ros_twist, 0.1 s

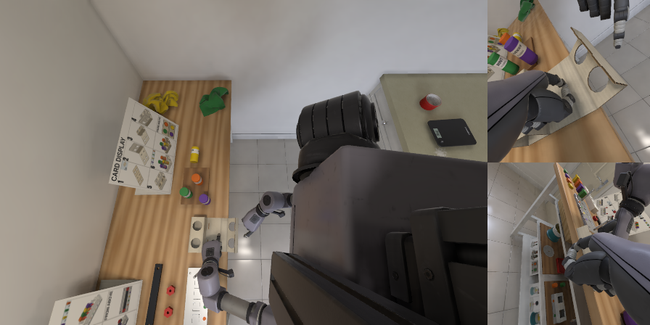R 140 -82 892, 22 -1 -98, 45 89 9, 0, tips 33 78 94, 26 110 121, 5 40 64, -11 37 59, -27 36 54. L 281 63 890, 2 17 -98, -22 96 17, 0, tips 33 -78 95, 27 -118 118, 5 -40 64, -11 -37 59, -27 -36 54. Base. Camera 168 -53 1854, 5 -34 -94, -99 -14 0

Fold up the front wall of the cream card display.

right_twist: {linear: {x: 0.000, y: 0.000, z: 0.000}, angular: {x: 0.00, y: 0.00, z: 0.00}}
right_gripper: {position: 0.000}
right_thumb: {thumb_x: 0.000, thumb_y: 0.000, thumb_z: 0.000}
right_index: {index_x: 0.000, index_y: 0.000, index_z: 0.000}
right_middle: {middle_x: 0.000, middle_y: 0.000, middle_z: 0.000}
right_ring: {ring_x: 0.000, ring_y: 0.000, ring_z: 0.000}
right_little: {little_x: 0.000, little_y: 0.000, little_z: 0.000}
left_twist: {linear: {x: -0.004, y: -0.006, z: 0.000}, angular: {x: 0.00, y: 0.00, z: 0.00}}
left_gripper: {position: 0.000}
left_thumb: {thumb_x: 0.000, thumb_y: 0.000, thumb_z: 0.000}
left_index: {index_x: 0.000, index_y: 0.011, index_z: 0.005}
left_middle: {middle_x: 0.000, middle_y: 0.000, middle_z: 0.000}
left_ring: {ring_x: 0.000, ring_y: 0.000, ring_z: 0.000}
left_little: {little_x: 0.000, little_y: 0.000, little_z: 0.000}
cmd_vel: {linear: {x: 0.000, y: 0.000}, angular: {z: 0.00}}
